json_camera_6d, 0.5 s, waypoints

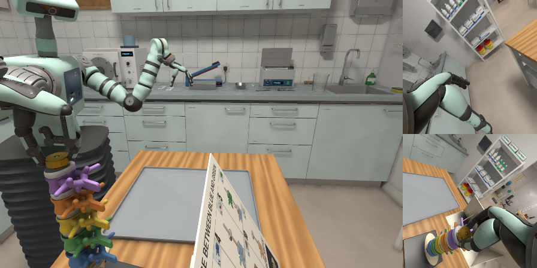R -203 31 322, 1 93 37, 97 -11 23, 14, tips 10 21 105, 15 57 105, 5 38 59. L -100 -247 1146, 1 93 37, -98 8 -17, 81, tips 13 10 103, 18 -89 104, 3 -90 105. Base. Camera 1305, -1 -93 -37
{"right": {"position": [-0.203, 0.031, 0.322], "rotation": [-0.256, -0.355, 0.899, 0.967, -0.106, 0.233], "gripper": 0.014, "thumb": [0.010, 0.021, 0.105], "index": [0.015, 0.057, 0.105], "middle": [0.005, 0.038, 0.059]}, "left": {"position": [-0.100, -0.247, 1.146], "rotation": [0.189, 0.366, -0.911, -0.982, 0.077, -0.172], "gripper": 0.081, "thumb": [0.013, 0.010, 0.103], "index": [0.018, -0.089, 0.104], "middle": [0.003, -0.090, 0.105]}, "base": [0.000, 0.000, 0.000]}

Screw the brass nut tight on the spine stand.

{"right": {"position": [-0.204, 0.030, 0.322], "rotation": [-0.255, -0.355, 0.899, 0.967, -0.106, 0.232], "gripper": 0.021, "thumb": [0.009, 0.016, 0.105], "index": [0.017, 0.063, 0.105], "middle": [0.005, 0.038, 0.059]}, "left": {"position": [-0.100, -0.247, 1.146], "rotation": [0.189, 0.365, -0.912, -0.982, 0.078, -0.172], "gripper": 0.081, "thumb": [0.013, 0.010, 0.103], "index": [0.018, -0.089, 0.104], "middle": [0.003, -0.090, 0.105]}, "base": [0.000, -0.001, 0.000]}
